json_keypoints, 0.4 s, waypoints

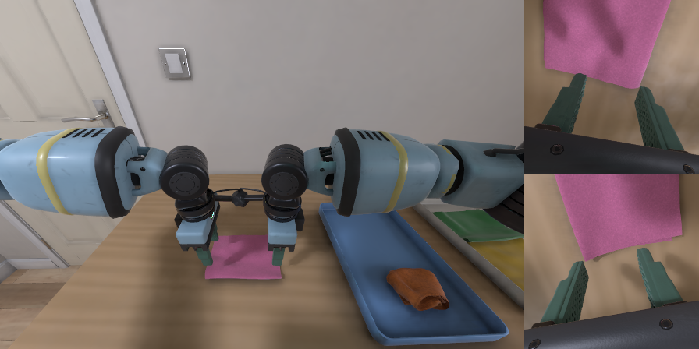R 495 -32 835, 4 3 -100, 100 -1 4, 50. L 497 118 832, 3 -3 -100, -100 0 -3, 50. Base. Head 0 32. Camera 245 0 1188, 85 0 -53, 0 -100 0
{"right": {"points": [490.2, -35.4, 955.4, 459.9, -32.1, 834.2, 529.6, -32.6, 836.8]}, "left": {"points": [492.9, 121.4, 952.3, 461.9, 118.5, 831.3, 531.5, 118.2, 833.5]}, "base": [0.0, 0.0, 0.000], "head": [0.000, 0.559]}

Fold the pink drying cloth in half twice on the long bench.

{"right": {"points": [495.8, -27.1, 914.6, 470.7, -24.3, 792.2, 540.2, -23.6, 797.8]}, "left": {"points": [490.9, 120.5, 911.7, 466.4, 117.1, 789.2, 535.8, 118.0, 795.1]}, "base": [0.0, -0.1, 0.000]}
